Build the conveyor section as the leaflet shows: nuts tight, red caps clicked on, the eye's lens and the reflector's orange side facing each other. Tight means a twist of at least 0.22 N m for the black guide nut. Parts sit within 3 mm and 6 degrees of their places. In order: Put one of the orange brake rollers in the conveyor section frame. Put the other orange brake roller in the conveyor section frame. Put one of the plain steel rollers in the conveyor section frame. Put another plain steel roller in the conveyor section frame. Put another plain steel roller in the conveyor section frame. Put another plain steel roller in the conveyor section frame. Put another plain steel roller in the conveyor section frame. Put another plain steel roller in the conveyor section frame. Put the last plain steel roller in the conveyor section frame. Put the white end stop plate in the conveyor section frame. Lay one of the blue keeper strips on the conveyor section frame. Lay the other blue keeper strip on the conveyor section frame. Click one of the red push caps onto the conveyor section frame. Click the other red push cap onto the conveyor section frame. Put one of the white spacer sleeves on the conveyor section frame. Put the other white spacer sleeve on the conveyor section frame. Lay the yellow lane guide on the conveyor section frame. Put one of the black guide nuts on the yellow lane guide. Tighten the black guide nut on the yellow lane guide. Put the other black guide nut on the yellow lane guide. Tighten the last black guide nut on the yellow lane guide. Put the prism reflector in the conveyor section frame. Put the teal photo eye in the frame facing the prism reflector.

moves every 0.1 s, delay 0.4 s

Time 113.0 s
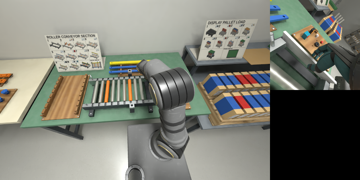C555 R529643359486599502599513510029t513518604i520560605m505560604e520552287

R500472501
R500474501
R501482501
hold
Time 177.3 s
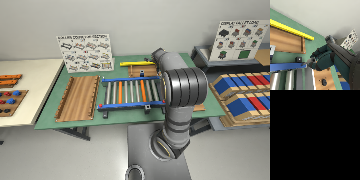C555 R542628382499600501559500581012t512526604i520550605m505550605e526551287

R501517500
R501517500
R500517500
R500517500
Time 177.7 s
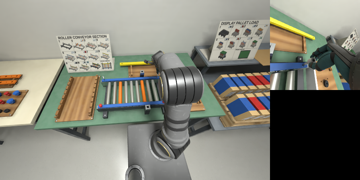C555 R542632383499600501558499581012t512526604i520550605m505550605e525551289

R500515500
R501511500t504514496m500495498
hold
hold
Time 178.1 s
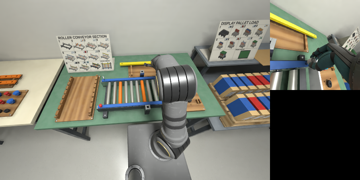C555 R542638383500600501558499581012t512526604i520550605m505550605e523553291

hold
hold
Rt501507498i499495499m500498499
R500499501t499500500i500499500m500499500
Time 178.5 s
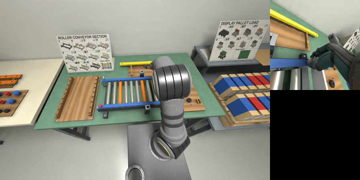C555 R542642383500600501558499581012t513526604i521550605m505550605e522554293

Rt500499500i500501500m500501500
Rt500498500i500501500m500502500
Rt501498500i500502500m500503500
Rt500498500i500503500m500503500
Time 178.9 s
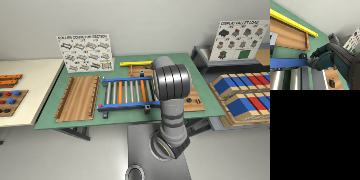C555 R542643382499600502558499581012t513526604i521550606m505550605e522554293

Rt500495500i499508499m500507500
Rt500497500
hold
Ri500502500
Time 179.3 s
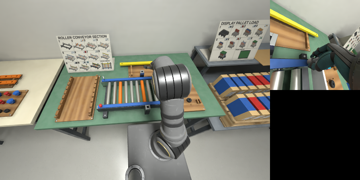C555 R542642383499600502558499581016t513523605i521552606m505552605e522554293

R501495500
R501486500
R504478496500502500500
R510475490500506500500
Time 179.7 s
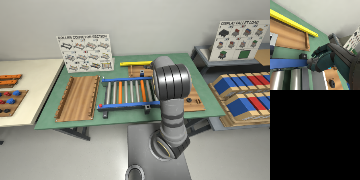C555 R542642383499600502558499581027t513520605i520559605m505559605e522554293

R521479477500513500500
R535487462500522500500
R547497449499529500500
R554506442499533500500
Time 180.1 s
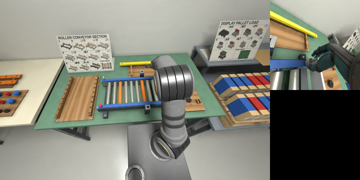C555 R542639382499600502558499581028t513519605i520560605m505559605e523553291

R556513439498535500500
R556518439498535499500
R554523440498534499500
R552529444499532499500
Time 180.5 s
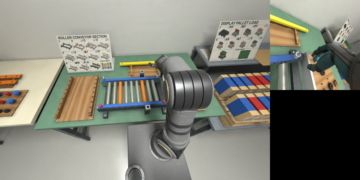C555 R550634374500600502571499571028t513519605i520560605m505559605e528549283

R544531452499527500500
R531531466499520500500
R518524480499512500500
R509514491
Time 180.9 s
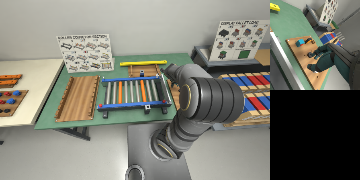C555 R570639352500600501594500534028t513519605i520560605m505559605e535547277

R504506497
hold
hold
hold
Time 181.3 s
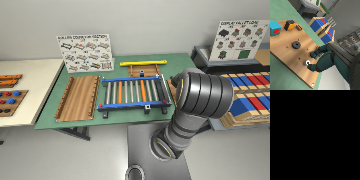C555 R582649339500600500600500509028t513519605i520560605m505559605e533548281

hold
hold
R500499501
R499499501
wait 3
R501507500
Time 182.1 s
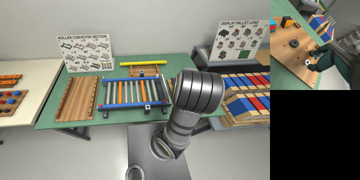C555 R583650338500600500600500507028t513519605i520560605m505559605e532549283

R502513500
R502518500
R501519500
R500517501
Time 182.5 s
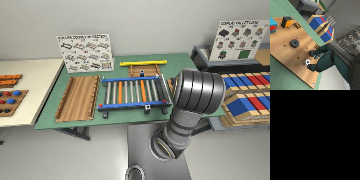C555 R582650338500600500600500508028t513519605i520560605m505559605e532549283

R500515500
R501510500
hold
hold
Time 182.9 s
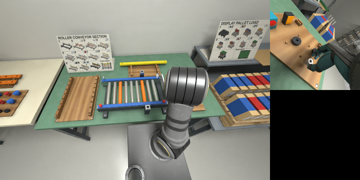C555 R583656338500600500600500508028t513519605i520560605m505559605e528551288

R500500501
hold
hold
Rt500506500i500495500m501496500
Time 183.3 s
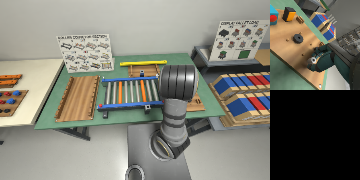C555 R583659338500600500600500508028t513519605i520560605m505559605e526553293

hold
Ri500495500m500495500
Rt500504500i500495500m500495500
Rt500504500i500495500m500495500
Rt500502500i500495500m500495500
R500495500t500503499i500499499m500499499
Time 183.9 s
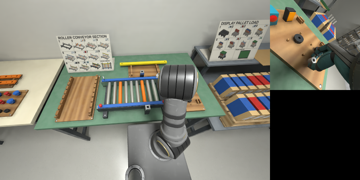C555 R583659338500600500600500508021t513523605i520557605m506557605e526553293

R500487500t501509498i499498499m500498499
R497474501t501514495i499496498m499496497
R490461503500498500500t501514495i499494498m499494497
R477453506500495500500t501513495i499493498m500493497
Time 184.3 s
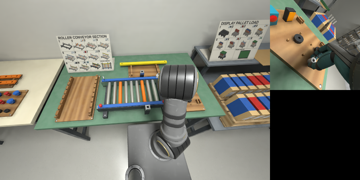C555 R583659338500600500600500508015t513525605i521552606m506552606e526553293

R461450510500492500500t500512496
R447454514500489500500m500493498
R437460517500487500500
R431467519499485500500
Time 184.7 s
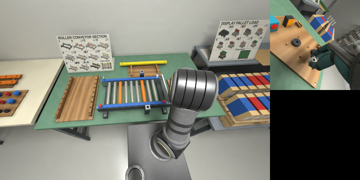C555 R581650339500600500600500509012t513528604i520552605m505553605e530549285

R427473519499484500500
R424478520499484500500
R423482519500484500500
R423486520500484500500
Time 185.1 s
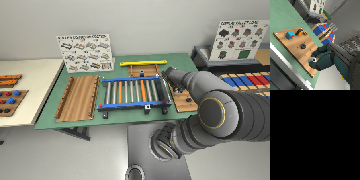C555 R564635343500600501598500521012t513528604i521552605m505553605e543547269

R422489520500484501500
R422491520500484501500
R422493520500483501500
R423494520500483501500
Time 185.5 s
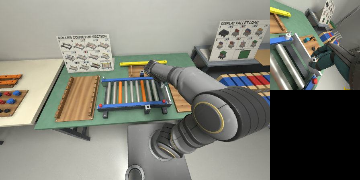C555 R542628349501600500593499536012t513528604i521552605m505553605e541547270

R423495520500483501500
R423497520500484501500e455514514
R423498520500484501500
R423499520500483501500
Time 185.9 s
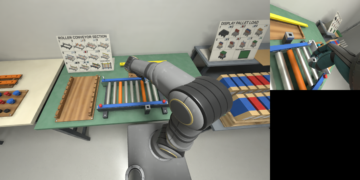C555 R513625356501600500584499555012t513528604i521552605m505553605e529548275

R423500520500483501500
R423502520500483501500
R424504521500484501500
R426506521500484501500
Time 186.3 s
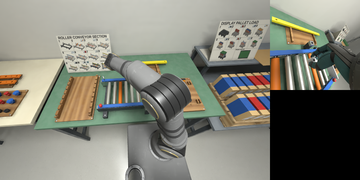C555 R488623362501600500572500569012t513528604i521552605m505553605e515551281

R429507520501485501500
R439509517501487501500
R453510513501489501500
R471509510
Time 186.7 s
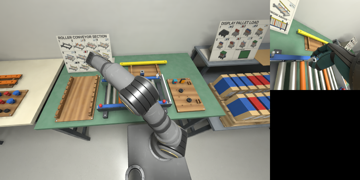C555 R462624369501600499558500581012t513528604i521552605m505553605e501560287

R486505506
hold
R500500501500499501500
hold
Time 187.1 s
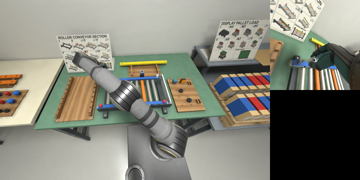C555 R442627374501600500545500589012t513528604i521552605m505553605e490574295

hold
hold
hold
Rt499511497i498493498m500493497
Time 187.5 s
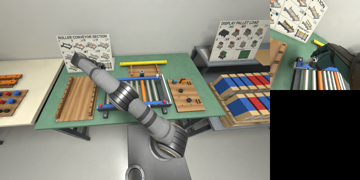C555 R439628375500600500544500590012t513528604i521552605m505553605e489578297

hold
R501498500
hold
hold
Rt501513496i499494498
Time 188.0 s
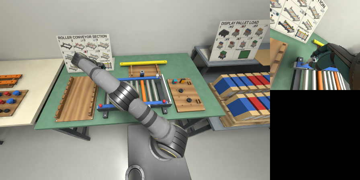C555 R439628375500600500543500590012t513527604i520552605m505552605e489578297

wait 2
R502505501501500500500
R502510501503500500500
R502515500
R501516500
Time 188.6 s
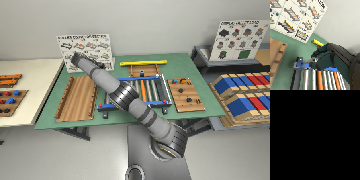C555 R439628375500600500543500590012t512527604i520551605m505552605e489578297

R501517500
R501518501
R501519500
R501519500
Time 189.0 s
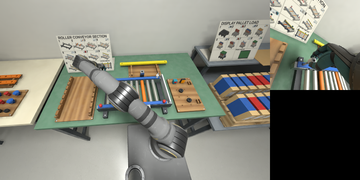C555 R440631375500600502543498590012t512527604i520551605m505552605e489577296

R501518500
R501516500
R501511500
hold
